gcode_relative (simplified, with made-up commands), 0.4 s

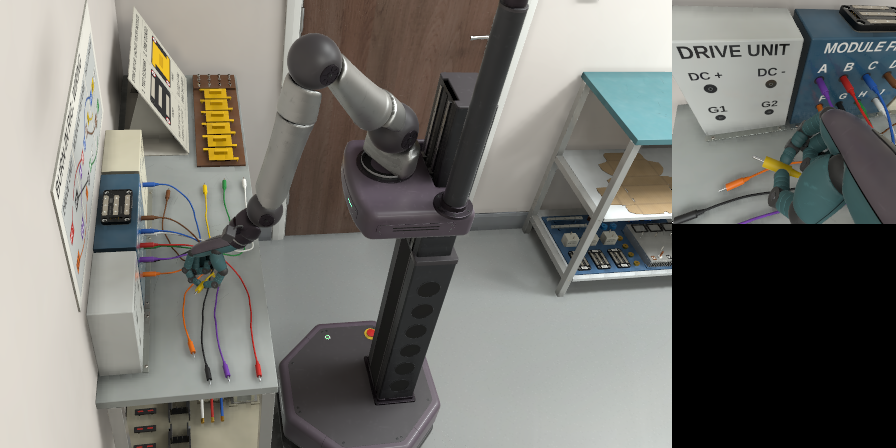R 497 194 136, 16 44 -89, 86 -51 -9, 1, tips 18 34 107, 19 55 109, 6 45 63, -10 43 56, -22 41 51. Base. Camera 494 1208 1295, -20 -70 -68, -98 17 11

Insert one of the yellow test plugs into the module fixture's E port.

G91 G1 X17.7 Y-75.9 Z18.7 A1.4 B2.4 C-16.7 S0.0
M100 (thumb) -0.8 -1.1 0.7
M100 (index) 0.0 0.9 -0.2
